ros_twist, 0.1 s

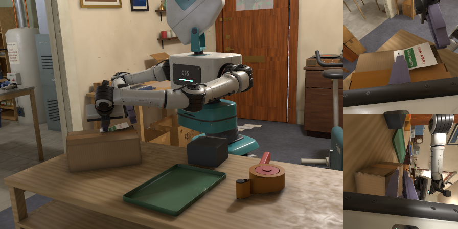R 431 11 139, 33 90 -29, 22 23 95, 12. L 548 -8 122, -29 -72 -63, -93 37 -1, 0. Base. Camera 1144 1340 517, -55 -80 -24, -82 57 -6

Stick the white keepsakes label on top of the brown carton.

right_twist: {linear: {x: 0.108, y: -0.052, z: 0.017}, angular: {x: -0.54, y: -0.15, z: 0.03}}
right_gripper: {position: 0.012}
left_twist: {linear: {x: 0.000, y: 0.000, z: 0.000}, angular: {x: 0.00, y: 0.00, z: 0.00}}
left_gripper: {position: 0.000}
cmd_vel: {linear: {x: 0.000, y: 0.000}, angular: {z: 0.00}}
